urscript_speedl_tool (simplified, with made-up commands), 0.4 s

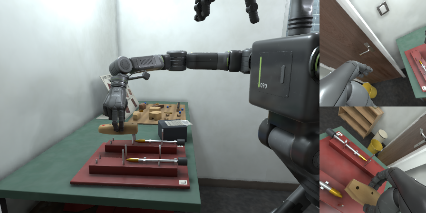R -143 237 744, -1 99 13, -5 13 -99, 37, tips 15 21 124, 24 72 125, 7 74 125, -10 43 56, -22 42 51. L 131 -83 431, 0 100 0, 97 0 25, 96, tips 15 12 123, 21 -106 124, 4 -106 125, -13 -107 122, -28 -104 102. Base. Camera 361, 0 22 98, 100 0 0

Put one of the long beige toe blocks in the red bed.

right: speedl(in_tool([0.002, 0.004, 0.018, 0.00, 0.00, 0.00]), a=5)
right: rq_move(197)
right: set_thumb([0.000, 0.000, 0.000])
right: set_index([0.000, 0.000, 0.000])
right: set_middle([0.000, 0.000, 0.000])
right: set_ring([0.000, 0.000, 0.000])
right: set_little([0.000, 0.000, 0.000])
left: speedl(in_tool([0.000, 0.000, 0.000, 0.00, 0.00, 0.00]), a=5)
left: rq_move(0)
left: set_thumb([0.000, 0.000, 0.000])
left: set_index([0.000, 0.000, 0.000])
left: set_middle([0.000, 0.000, 0.000])
left: set_ring([0.000, 0.000, 0.000])
left: set_little([0.000, 0.000, 0.000])
set_base([0.000, 0.000, 0.000])
